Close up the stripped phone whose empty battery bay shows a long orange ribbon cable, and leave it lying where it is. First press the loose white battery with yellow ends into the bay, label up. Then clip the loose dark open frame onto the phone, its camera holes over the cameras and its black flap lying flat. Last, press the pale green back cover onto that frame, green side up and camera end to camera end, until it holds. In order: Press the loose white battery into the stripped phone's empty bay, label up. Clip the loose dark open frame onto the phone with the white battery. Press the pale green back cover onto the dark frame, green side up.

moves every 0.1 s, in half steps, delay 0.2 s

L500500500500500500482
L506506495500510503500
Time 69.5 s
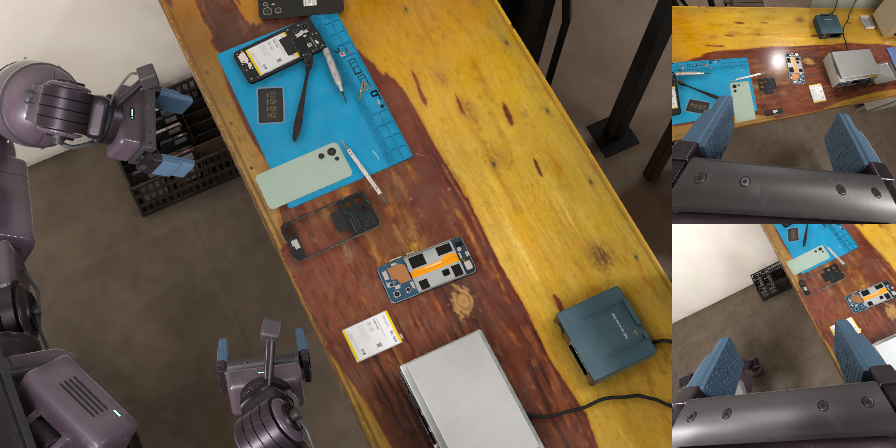C567 R464875359488560579599502514094e512870249 L437865434582557505509496400094e349902463

L516516488501524504500
L531530477501542507500
L541542465501558510500
L547550460504566513500
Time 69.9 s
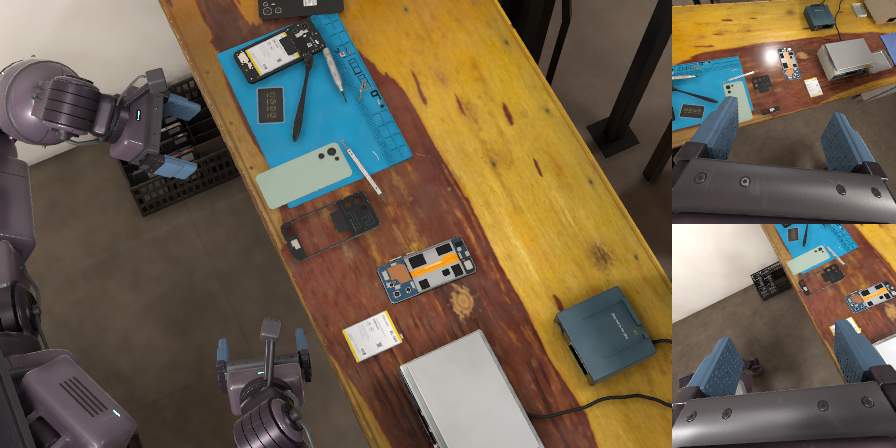C567 R464875359488560579599502514094e512870249 L441869431580559491491497400076e350903464

L550552457505570512500
L552552456507570510500e549480510
L550554457508568509500e565484509
L549554456510566508500e583496506
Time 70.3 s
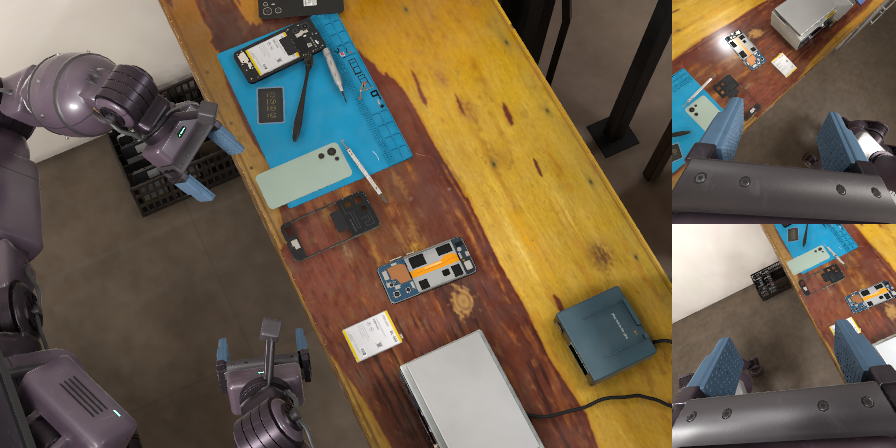C567 R464875359488560579599502514094e512870249 L450879423563566460448497414076e355901465

L549554456510566508500e600514501
L550556457511566506500e614528492
L553560455512566505500e623538481
L556562452513568502500
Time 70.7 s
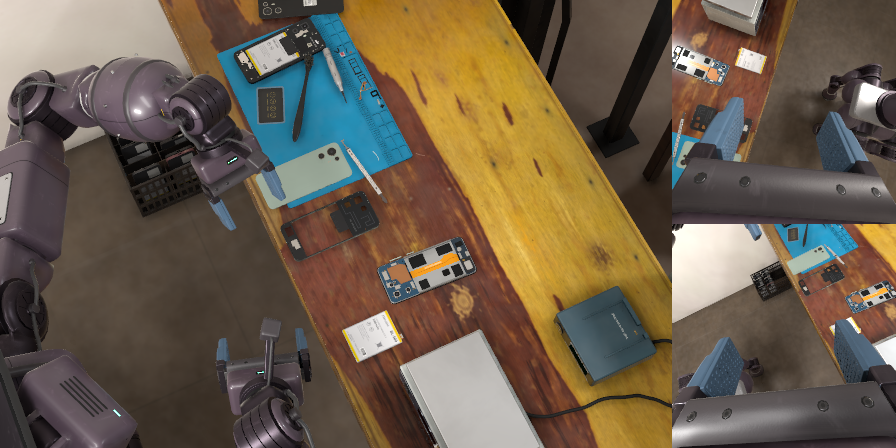C567 R464876359488560579599502514094e512870250 L463893412528574438410497456076e379902465

L556562452514568501500
L555564453516568499500e607508463
L556564455514566498500e591478469
L556564458513564496500e585464469
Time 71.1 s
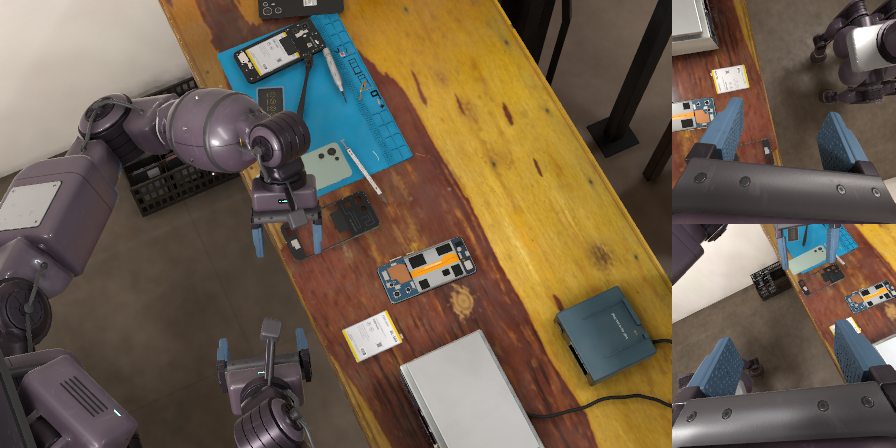C567 R464876359488560579599502514094e512870250 L473905403499579439400498500076e400909459

L554566459512564495500e583462463
L556570460510566493500e581462459
L554570462510566491500e580460452
L556572463509564489500e576464447
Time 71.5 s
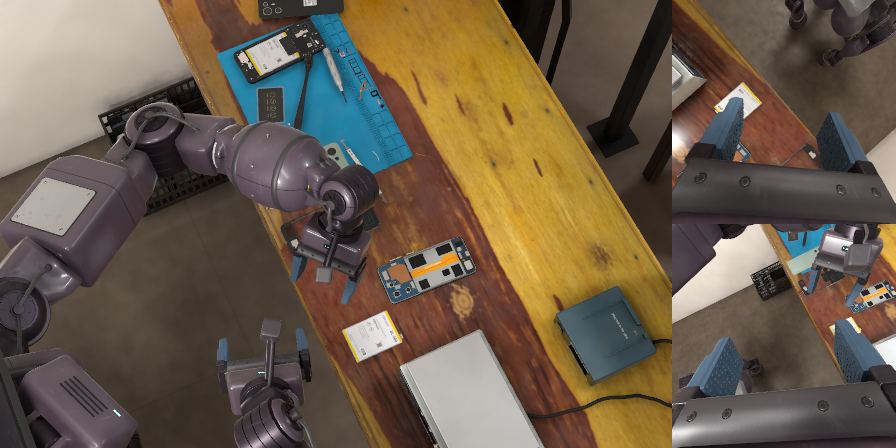C567 R464876359488560579599502514094e512870249 L485920393473584454413498549076e420903451

L556572466508562488500e572484440
L550570471506554489500e560508441
L537558478505538493500
L520538487503522494500
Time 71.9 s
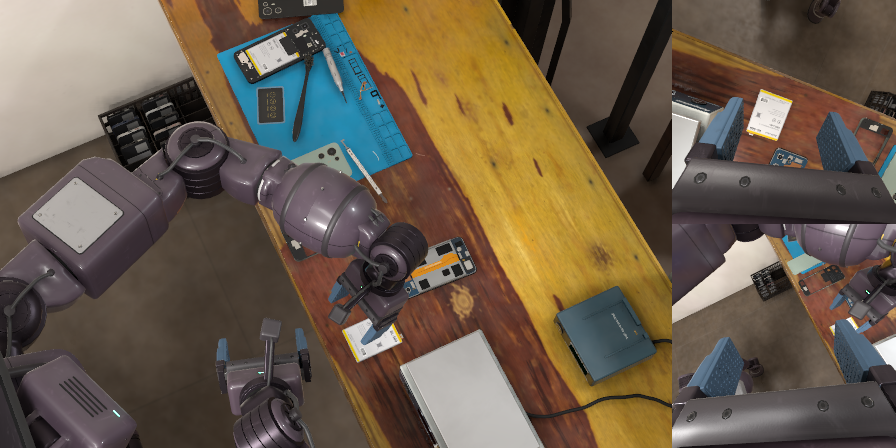C567 R464875359488560579599502514094e512870249 L497936385462589475446500584076e437896439

L509516495
L501504499500502497500
L500502500
hold
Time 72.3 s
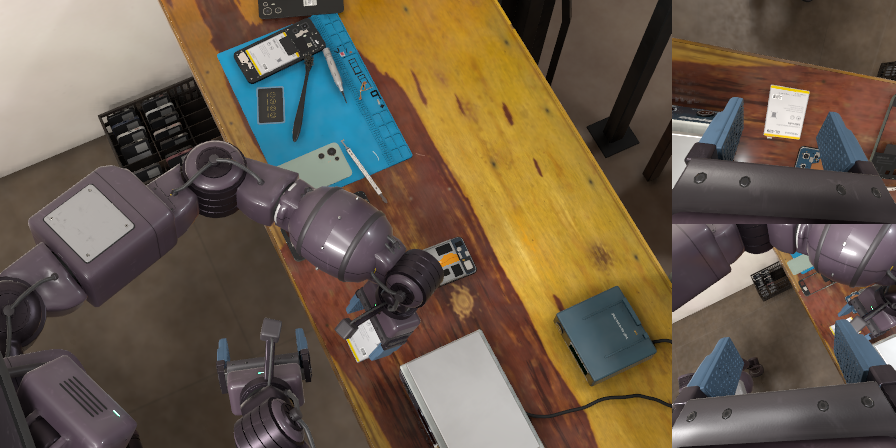C567 R464875359488560579599502514094e512870249 L501942382461591483459500591076e443899432

L498514504
L494548514
L492574518
L495572512
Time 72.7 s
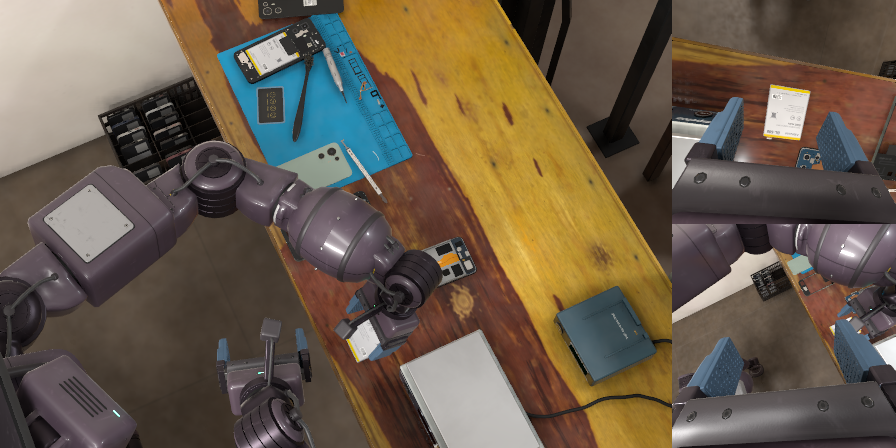C567 R464875359488560579599502514094e512870249 L501945383462591483459500591076e443899432

L498554504
L499536501
L500526500
L500520500
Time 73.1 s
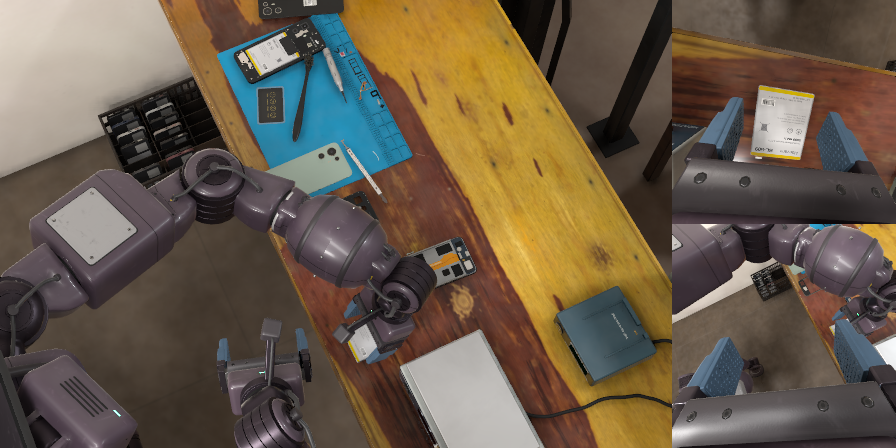C567 R464875359488560579599502514094e512870249 L499959385462591483459500591076e441906432

L500512500
hold
L500500500
hold
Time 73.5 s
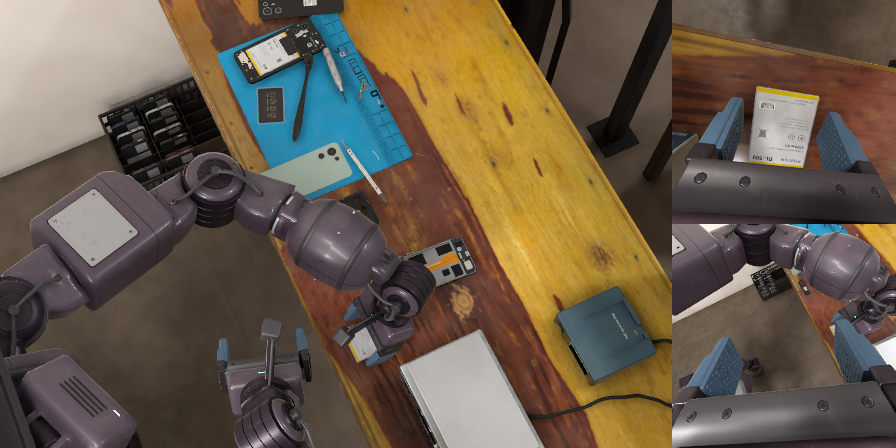C567 R464875359488560579599502514094e512870249 L499963385462591483459500591076e441909432

hold
L500500500500500500476
hold
hold
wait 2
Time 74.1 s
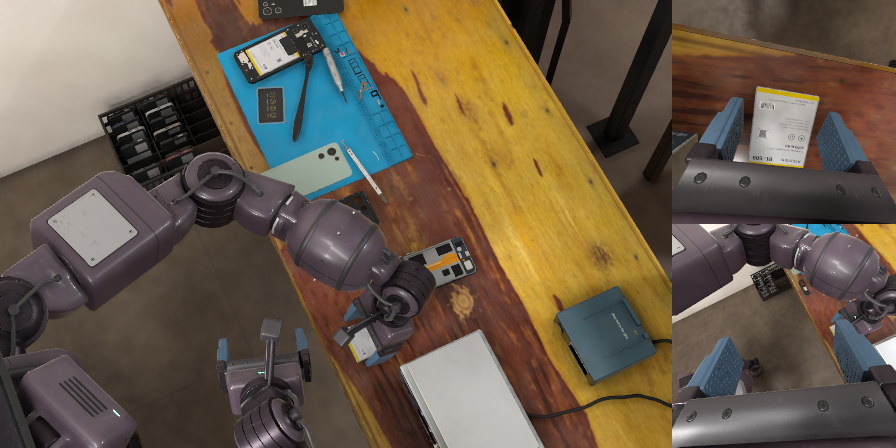C567 R464875359488560579599502514094e512870249 L499963385462591483459500591075e441909432

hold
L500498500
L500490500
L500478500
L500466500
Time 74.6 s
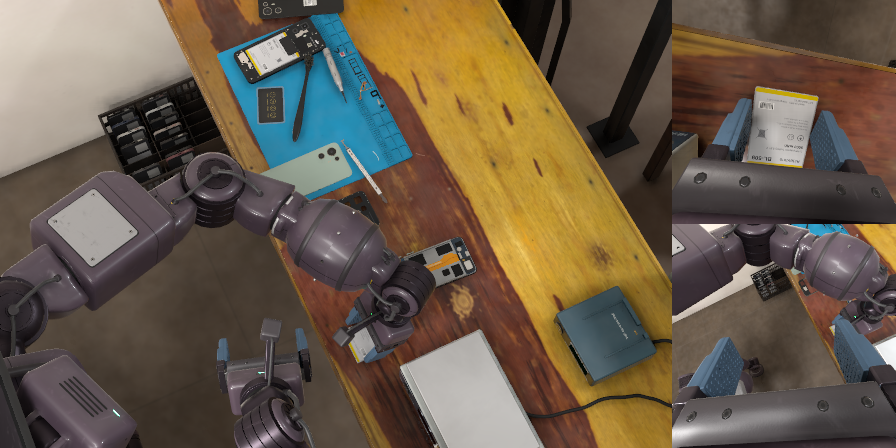C567 R464876359488560579599502514094e512870249 L499963385462591483459500591062e441909432

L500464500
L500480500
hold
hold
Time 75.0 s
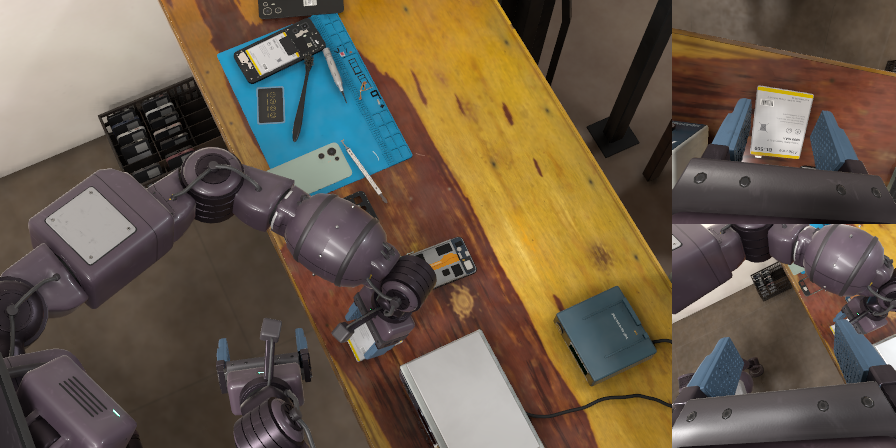C567 R464875359488560579599502514094e512870249 L500955385462591483459500591062e441905433

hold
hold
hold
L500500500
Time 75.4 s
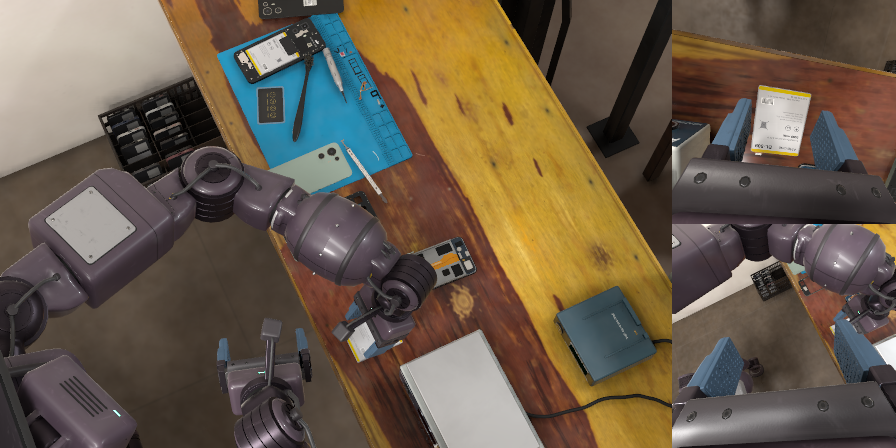C567 R464876359488560579599502514094e512870249 L500956385462591483459500591062e441905433

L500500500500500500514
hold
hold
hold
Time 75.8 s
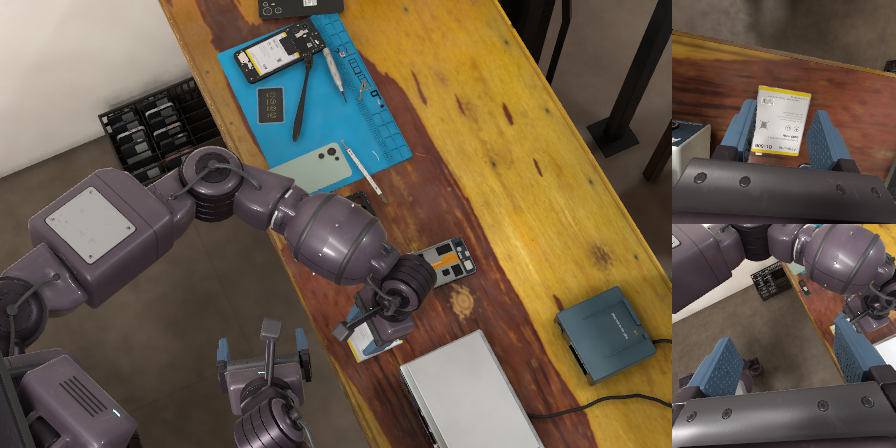C567 R464876359488560579599502514094e512870249 L499956385462591483459500591052e441905433

hold
hold
hold
hold
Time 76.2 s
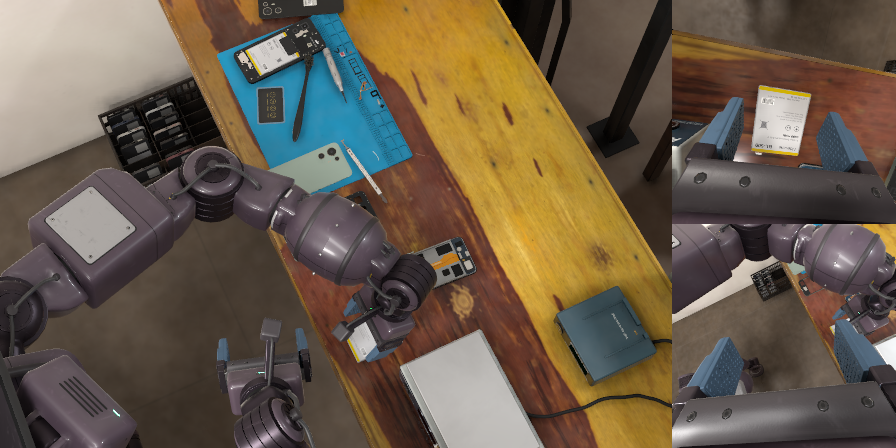C567 R464875359488560579599502514094e512870249 L500956385462591483459500591076e441905433

L500516500
L501530501
L501530501
L501520501
L500514500
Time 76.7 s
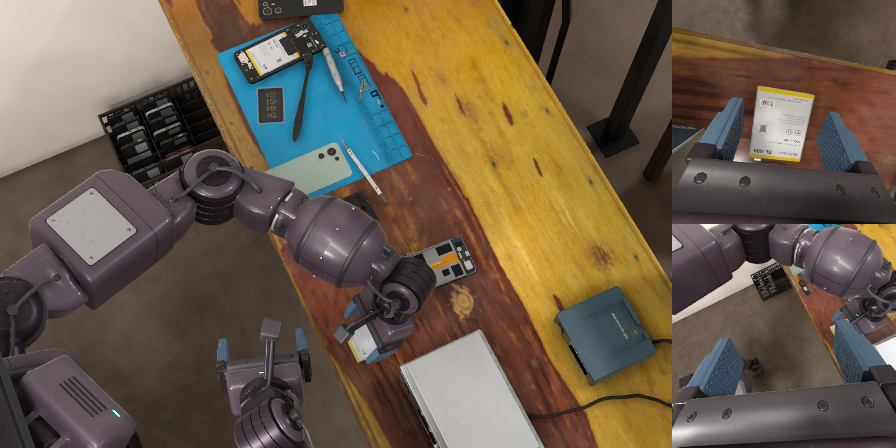C567 R464876359488560579599502514094e512870249 L500960385462591483459500591076e441907432

L500510500
L500506500
hold
hold
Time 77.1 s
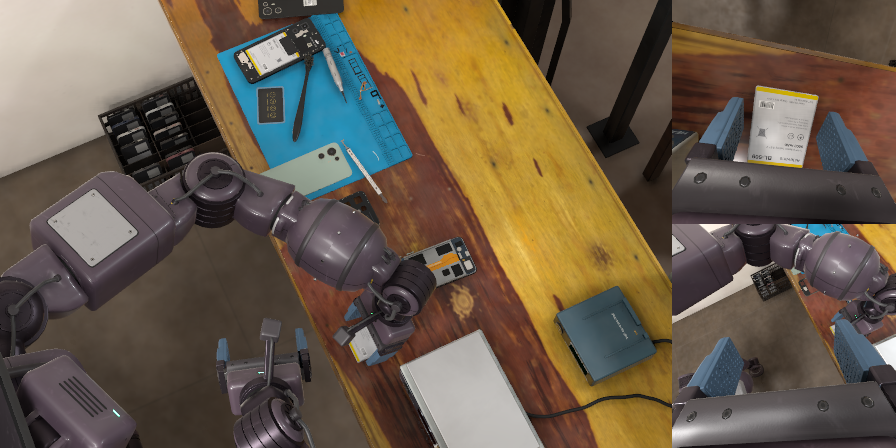C567 R464875359488560579599502514094e512870249 L500963385462591483459500591076e441909432

L500498500500500500476
L500500500
hold
hold
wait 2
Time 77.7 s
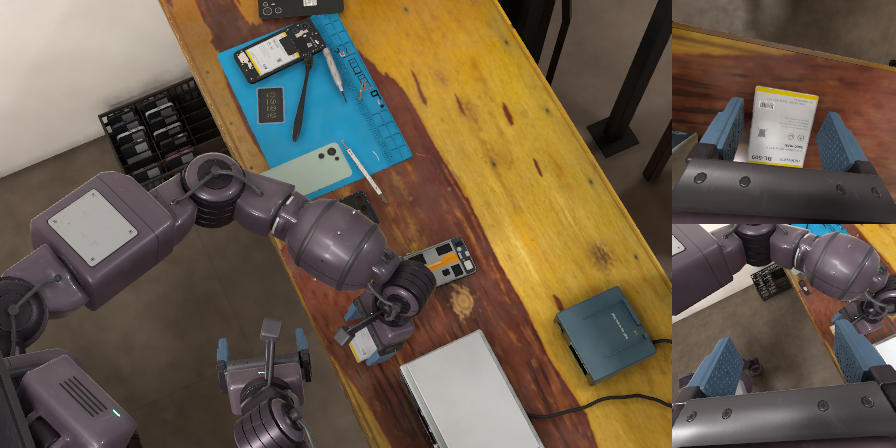C567 R464875359488560579599502514094e512870249 L500963385462591483459500591069e441909432

L500498500
L500492500
L500482500
L500470500
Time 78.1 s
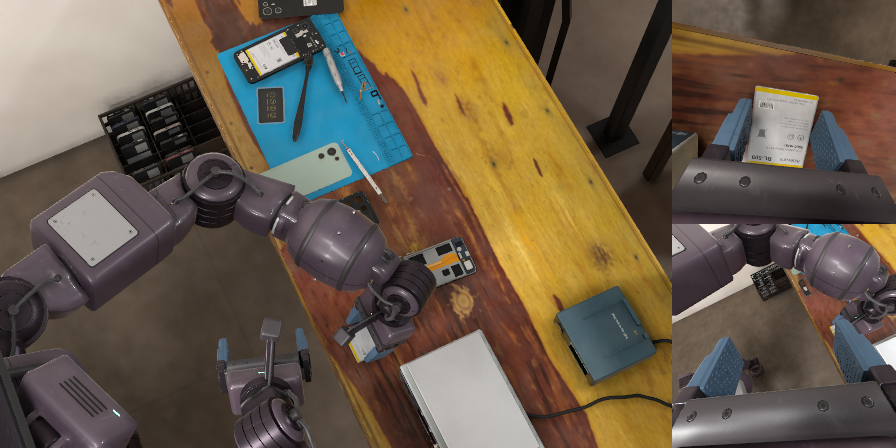C567 R464876359488560579599502514094e512870249 L500962385462591483459500591062e441908432

L499462501
L499474501
hold
L501500499
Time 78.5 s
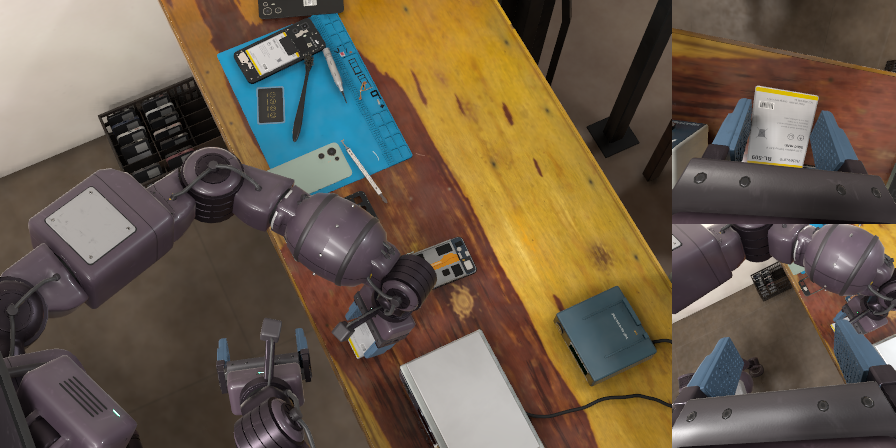C567 R464875359488560579599502514094e512870249 L500956386462591483458500591062e440906433

hold
hold
hold
L506496503500484500500
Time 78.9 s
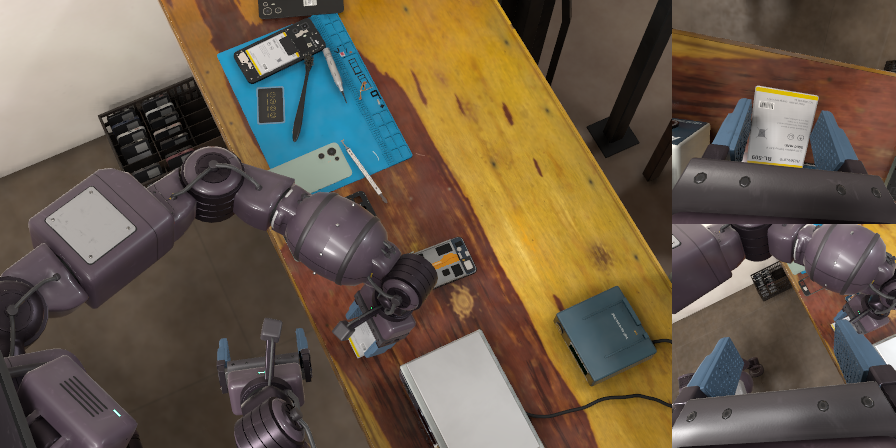C567 R464876359488560579599502514094e512870249 L500956386462591483459500591062e441905433

L512492508499466501500
L519490512497448500500
L526492517499434499500
L530496519500428500500
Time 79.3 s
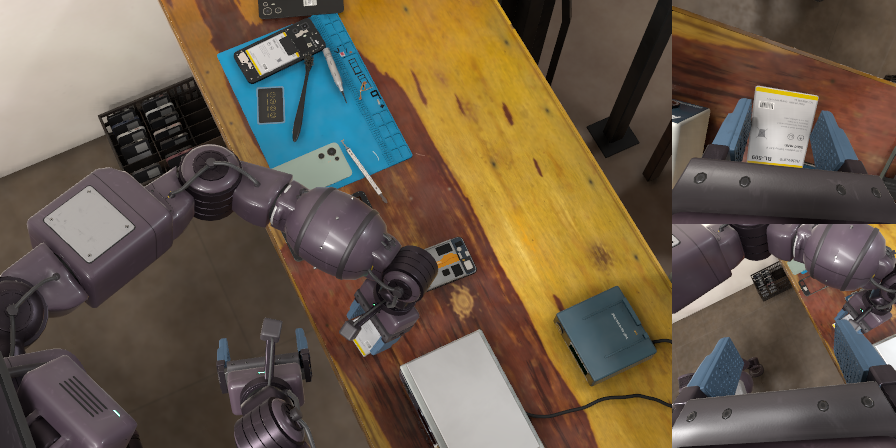C567 R464875359488560579599502514094e512870249 L502954386465590476443500582062e440905434

L532496520500426500500
L533496521500426500500e478496523
L533496521499426499500
L531498523499426499500
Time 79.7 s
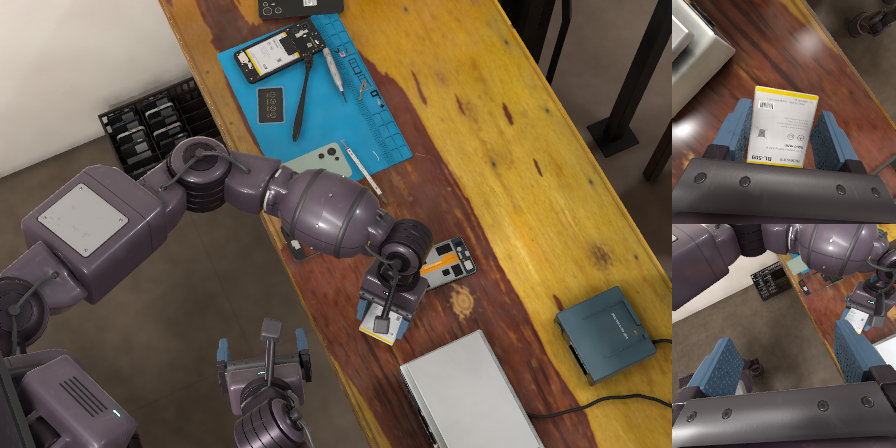C567 R464876359488560579599502514094e512870249 L508953391483591461409500540062e436906438

L533498524500426500500
L534498529500426500500
L534498529500428500500
L532498530500428500500
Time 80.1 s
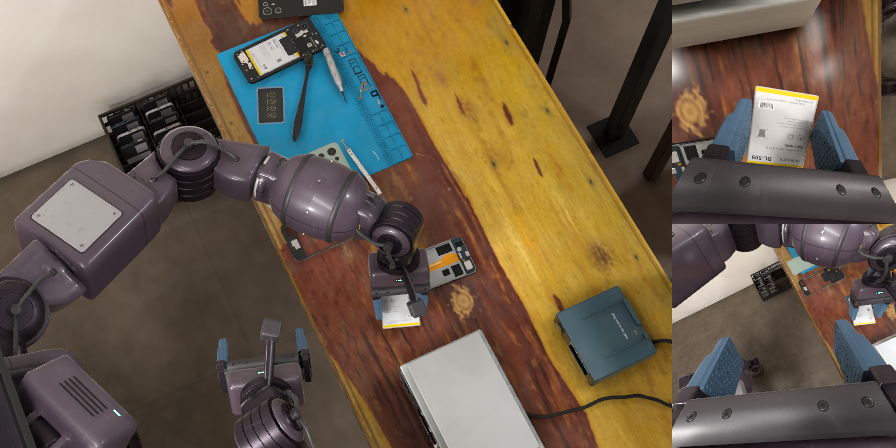C567 R464875359488560579599502514094e512870249 L516953396506591458401499485062e431906442

L531498531500426500500
L529500533500426500500
L529500533499426499500
L528500534501426499500
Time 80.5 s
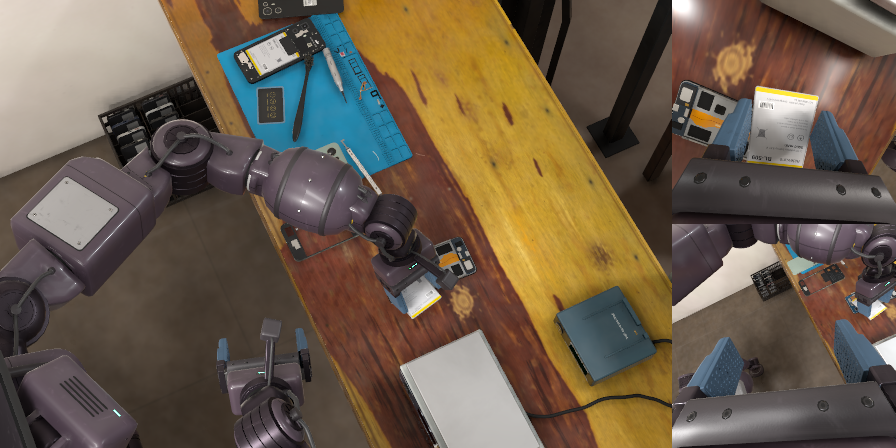C567 R464875359488560579599502514094e512870249 L523953403527591468424499435062e429905445

L527500535500426500500
L527500535500426500500
L525504537500426500500
L522506537500426500500
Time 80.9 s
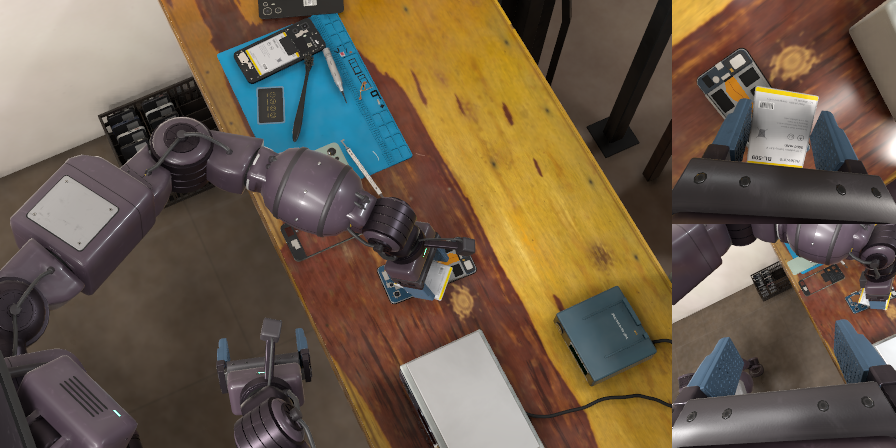C567 R464875359488560579599502514094e512870249 L529953410540591487470500404062e429903445

L521506535500428500500
L517506528500442500500
L510508518500462500500
L502506509500480500500
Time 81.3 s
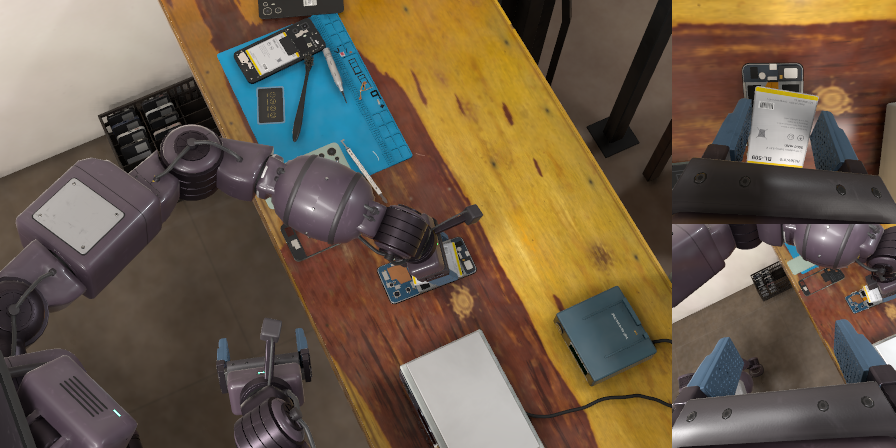C567 R464876359488560579599502514094e512870249 L534954418541591510524500403062e433903441

hold
hold
hold
hold
L497516500500500503500
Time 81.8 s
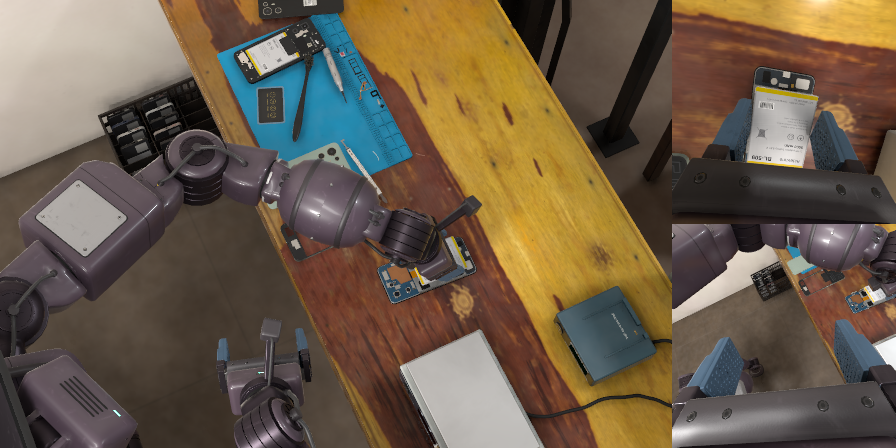C567 R464875359488560579599502514094e512870249 L535955420539591515536500407062e435904440

L496528498
L497528500500502503500
L499518501
L500512500
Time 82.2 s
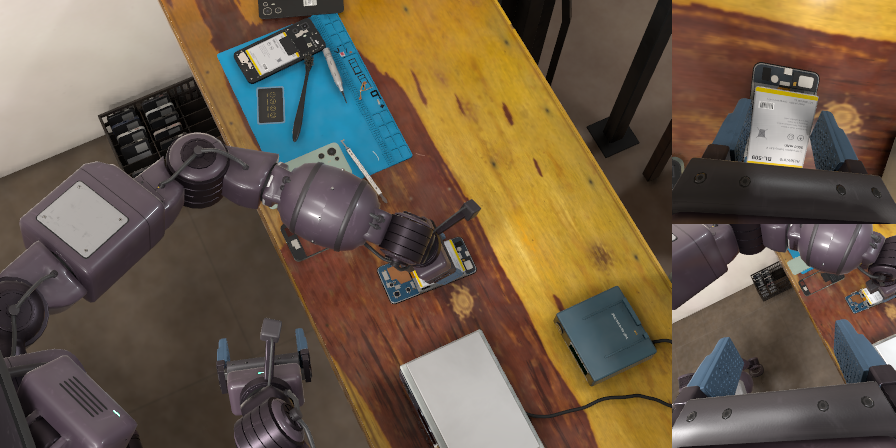C567 R464876359488560579599502514094e512870249 L534959419538591515536500407062e435906439

L500510500500500500514
L501506501500500500507
hold
hold
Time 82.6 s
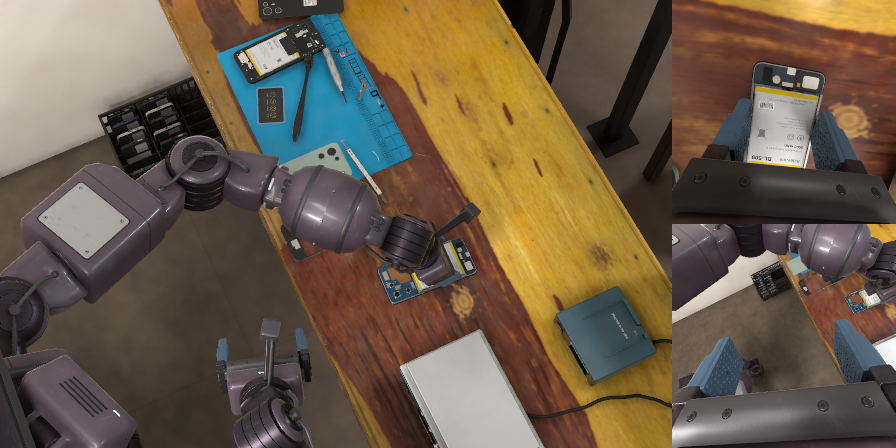C567 R464875359488560579599502514094e512870249 L534962420537592515535500406063e435907438

hold
hold
L500498500
L499490499
L500482500
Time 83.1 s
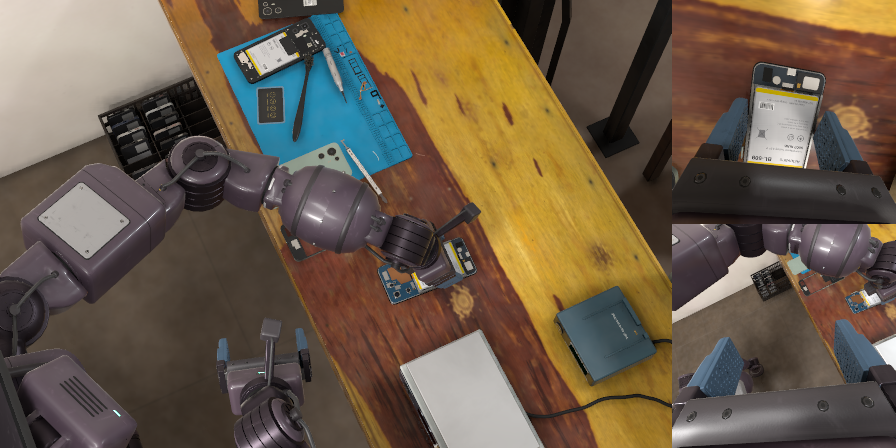C567 R464876359488560579599502514094e512870249 L534962420538592515535500406069e435907438

L500486500
hold
hold
hold
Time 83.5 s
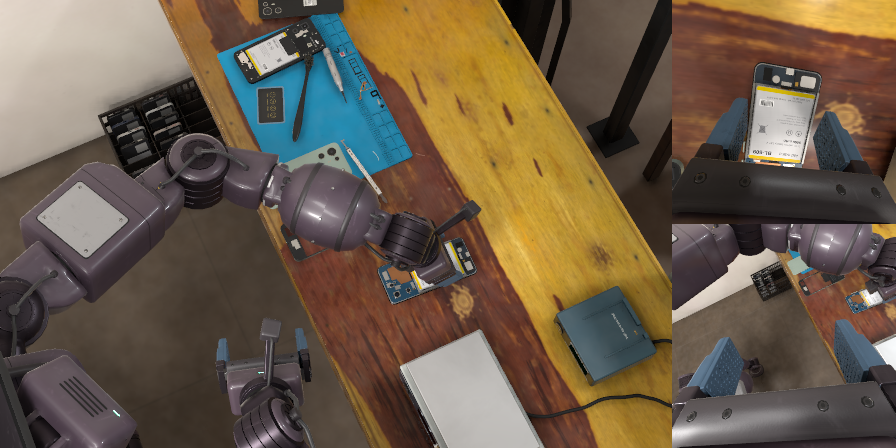C567 R464875359488560579599502514094e512870249 L534959419538591515535500406069e435906439

L500500500500500500465
hold
hold
hold
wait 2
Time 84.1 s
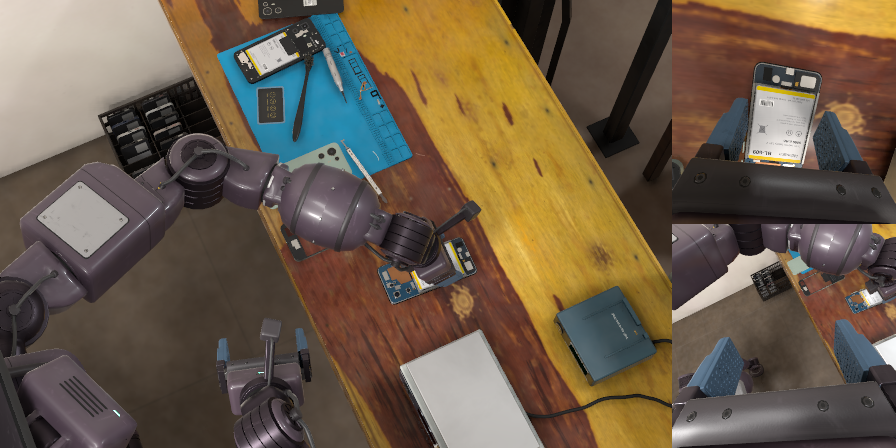C567 R464875359488560579599502514094e512870249 L534960419538592515535500406062e435906439

hold
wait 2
L500508500
L500518500
L500520500
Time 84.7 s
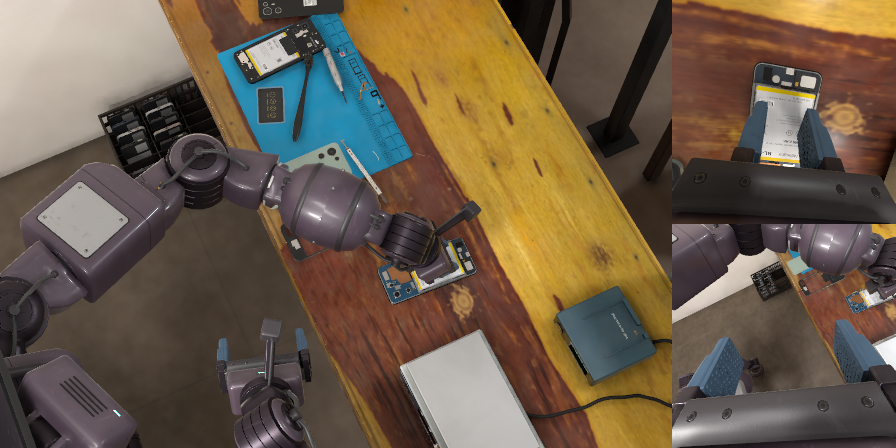C567 R464875359488560579599502514094e512870249 L534960419538592515535500406034e435906439

L501514501
hold
hold
hold
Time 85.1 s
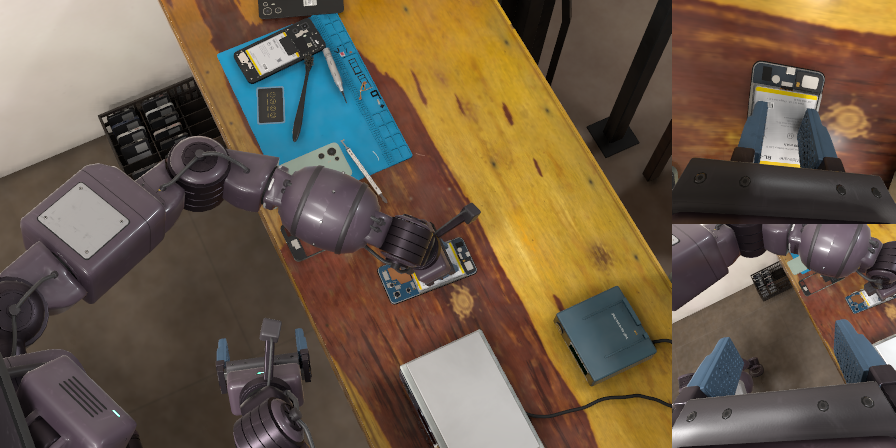C567 R464875358488560579599502514094e512870249 L534962419538591515535500406034e435907438

hold
L499500501
L497486503
L491470505e494476514
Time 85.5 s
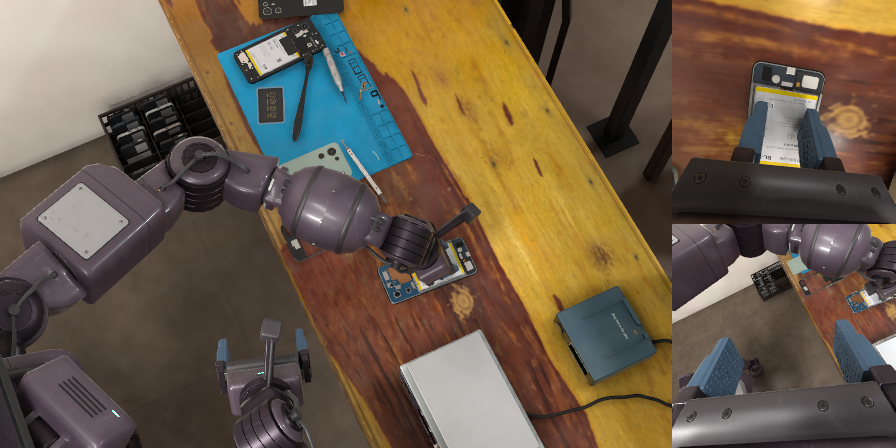C567 R464876359488560579599502514094e512870249 L534962419538592514535500406034e435907438

L478454509500498500540
L452454519499498501540
L426464532498498504540
L413476538497496506540
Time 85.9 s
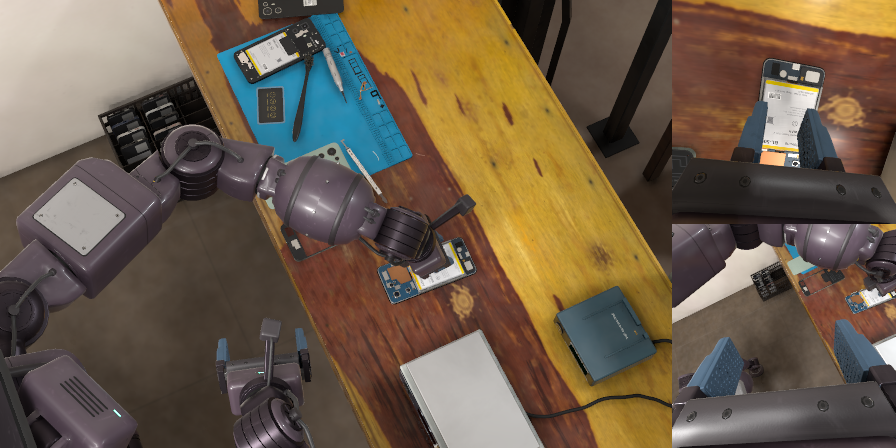C567 R464875358488560579599502514094e512870250 L530954421537592515536500407034e433903441

L407482538497496506540
L406492539497496506537
L406500542497496506500
L404508540498496507500
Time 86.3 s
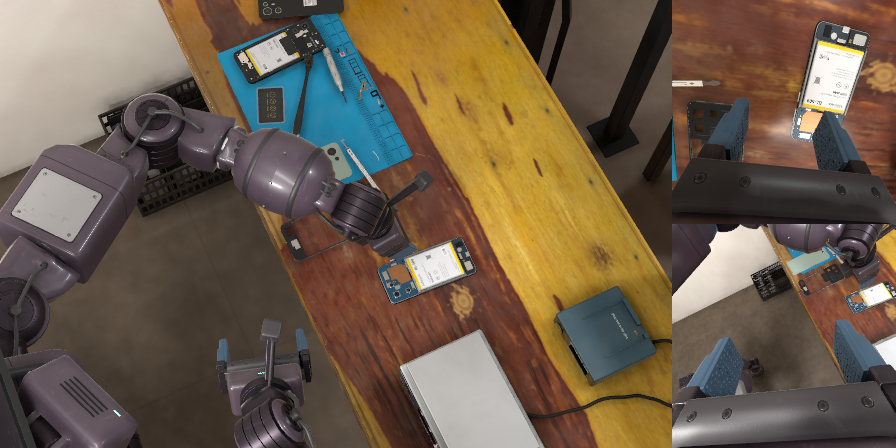C567 R464875358488560579599502514094e512870249 L512949429534593514539500408073e418898453

L410512538497498506500
L432516529498498504500
L455520519498498504500
L478516509
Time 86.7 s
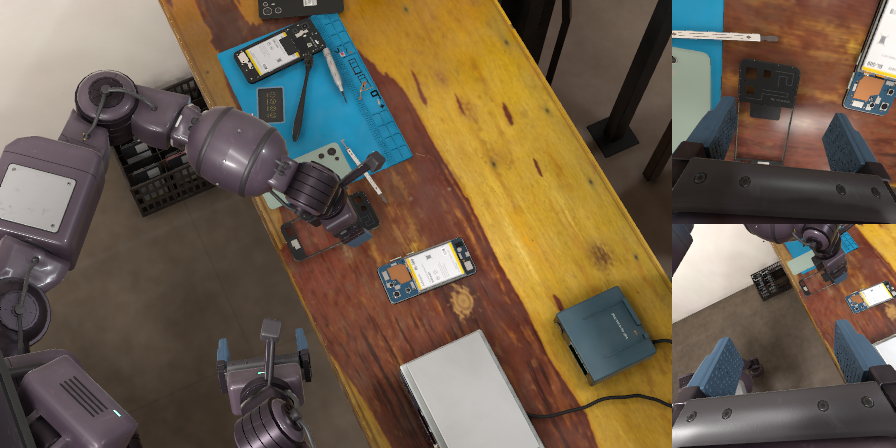C567 R464875359488560579599502514094e512870249 L492950438531594514541500409089e400895462

hold
hold
hold
hold
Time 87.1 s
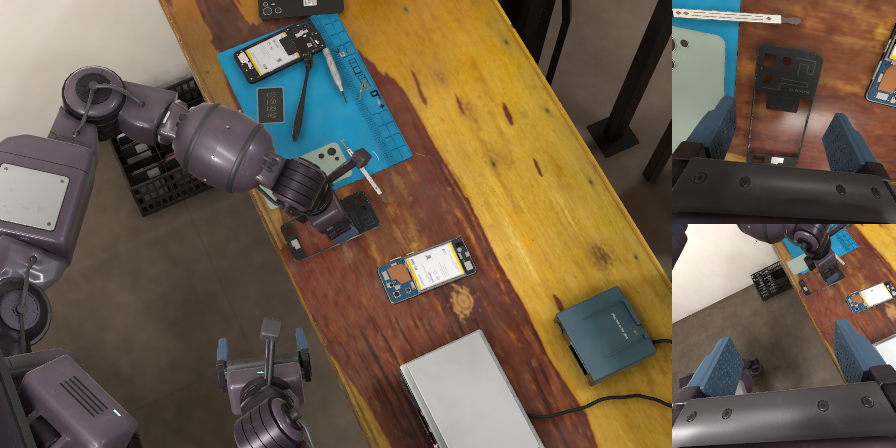C567 R464875359488560579599502514094e512870250 L488953440529595513541500409089e394894463

hold
hold
hold
L501502499
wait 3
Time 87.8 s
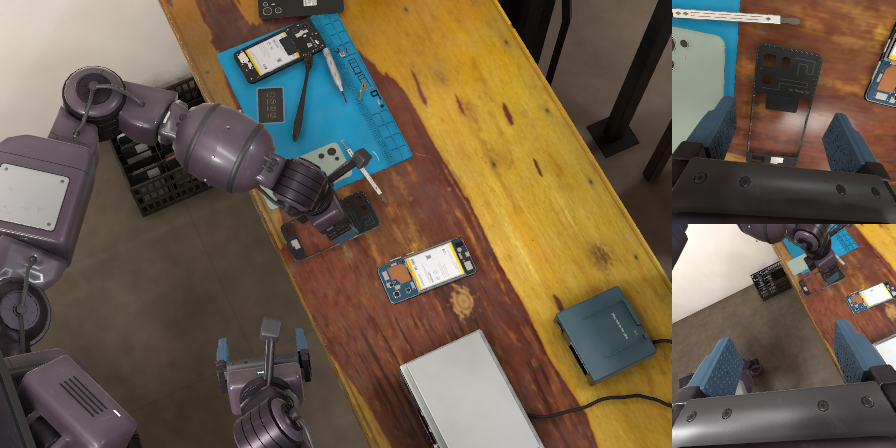C567 R464875359488560579599502514094e512870250 L488953440529595513541500409089e395894463

L497524500
L497546500e501514499
L497546500e503514497
L500530500e501510499
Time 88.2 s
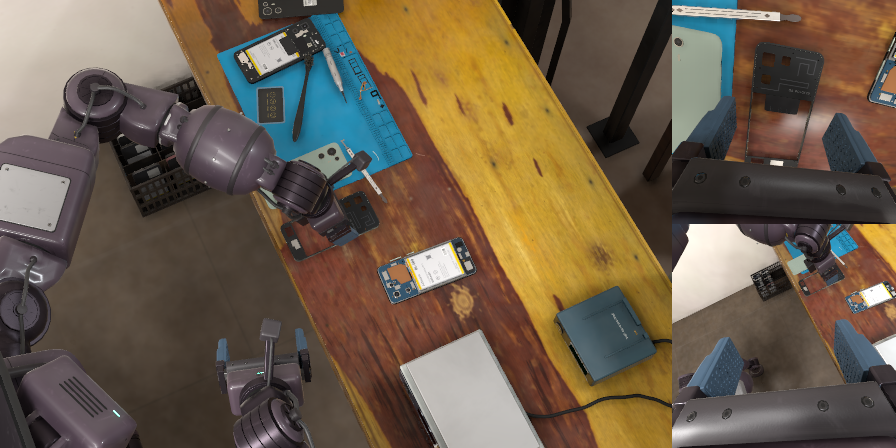C567 R464875358488560579599502514094e512870249 L488956439529595513541500409089e395895463

L499520499
L500514500
L501508501
hold
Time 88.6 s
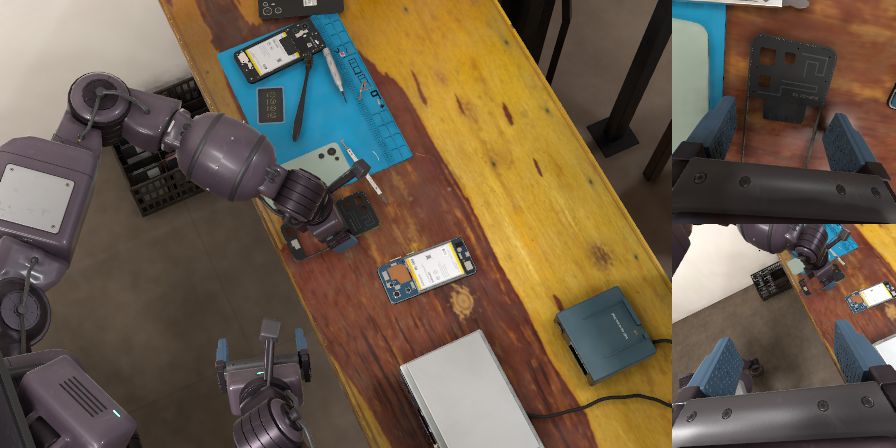C567 R464875359488560579599502514094e512870249 L488963439529595513541500409089e395897463

hold
hold
L500500500
L500496500500500500476
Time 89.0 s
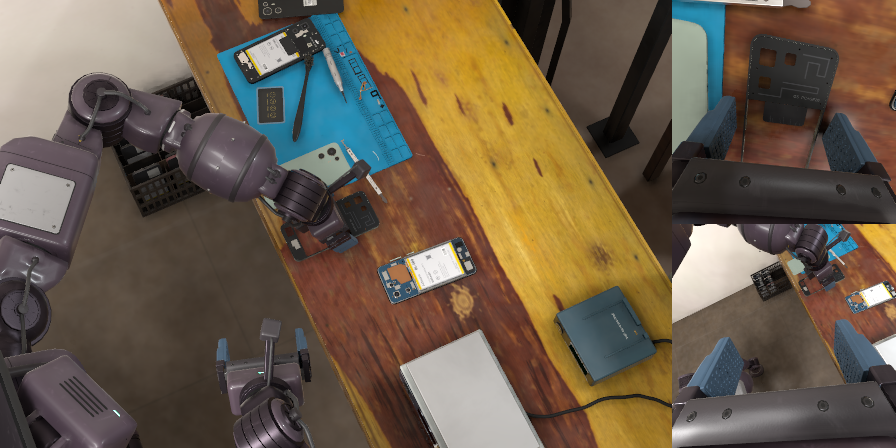C567 R464875359488560579599502514094e512870249 L488963439529595513541500409089e396898463

hold
hold
hold
hold
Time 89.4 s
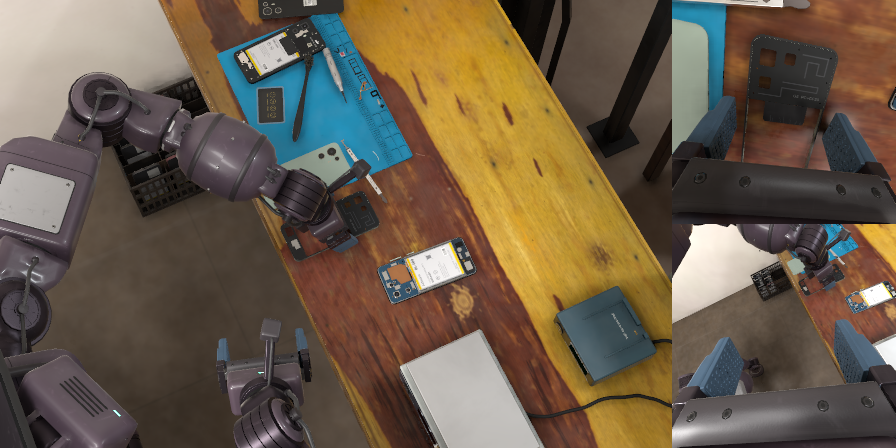C567 R464875359488560579599502514094e512870249 L488963439529595513541500409089e395898463

hold
hold
L500492500
L500484500
L500470500
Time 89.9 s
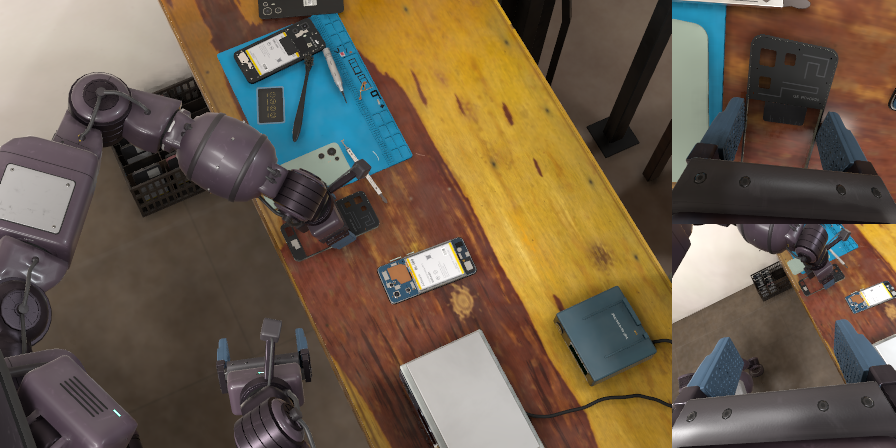C567 R464875359488560579599502514094e512870249 L488963439529595513541500409075e395898463

L499462499
L500474500
hold
hold
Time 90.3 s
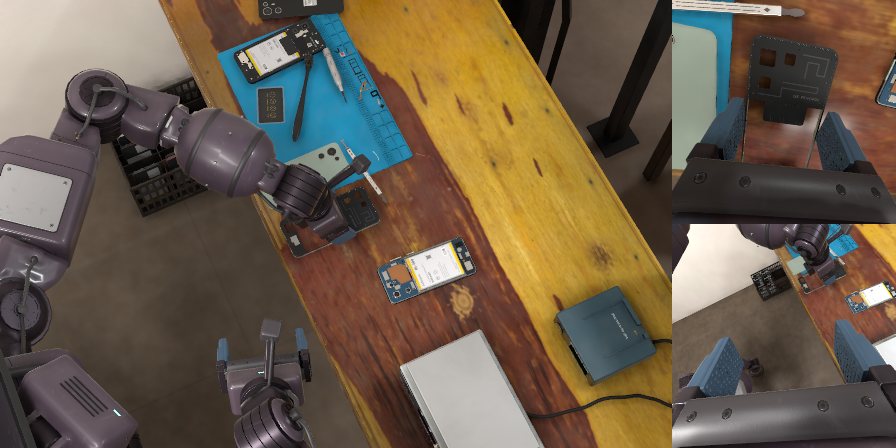C567 R464875359488560579599502514094e512870249 L488957439529595513541500409075e395895463

L500500500
hold
hold
L499500501
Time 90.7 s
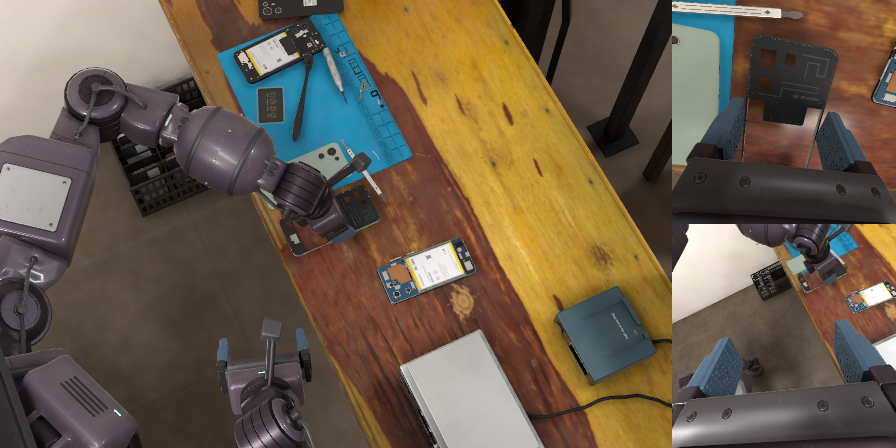C567 R464876359488560579599502514094e512870250 L488956439529595513541500409075e395895463

hold
L499498501
hold
hold
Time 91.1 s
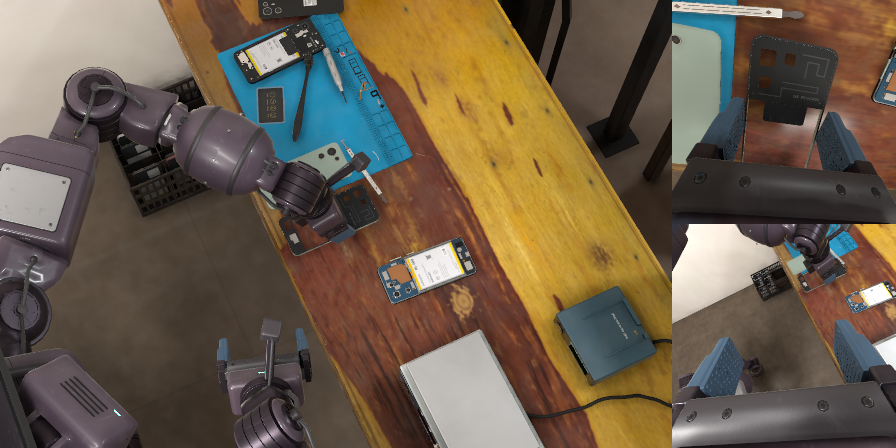C567 R464876359488560579599502514094e512870249 L488956440529595513541500409075e395895463

hold
L509496492500516500500
L519492485500534500500
L529492479500554500500
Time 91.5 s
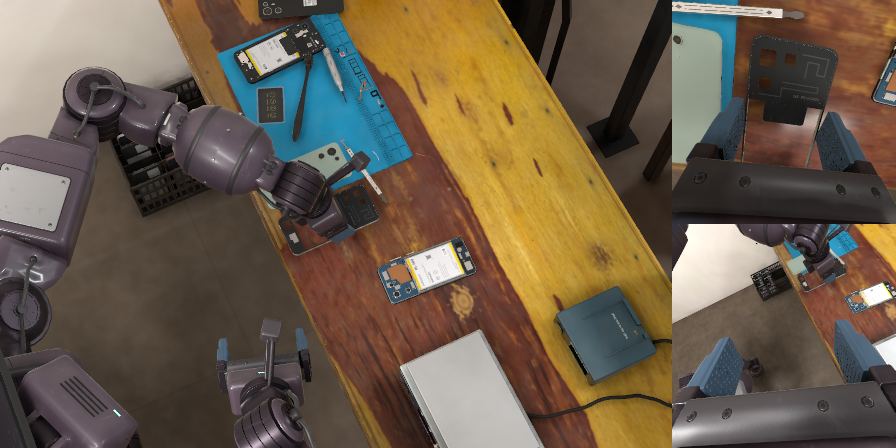C567 R464875359488560579599502514094e512870249 L488956439529595513540500408075e394895463

L535494476500570500500
L537496472499576499500e526502493
L537498472500576497500e532504490
L534498472501576499500
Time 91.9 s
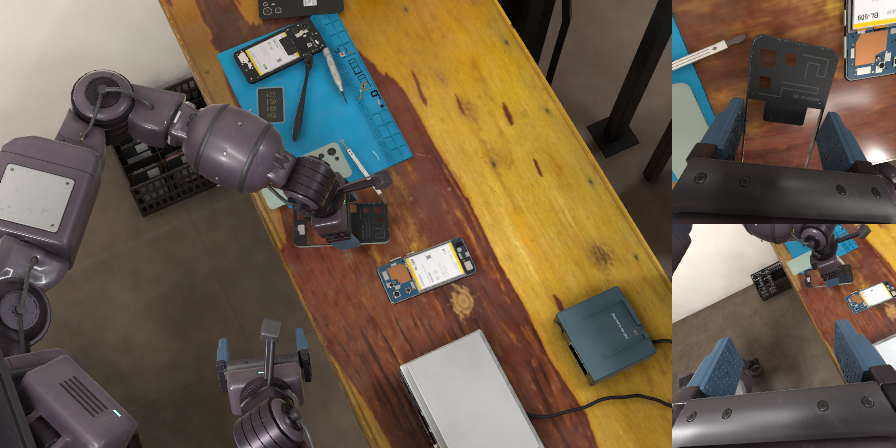C567 R464875359488560579599502514094e512870249 L494954435532595499496500400075e398895462

L531498472500576500500
L531498475500576500500
L531500475501576499500
L530500476501578499500
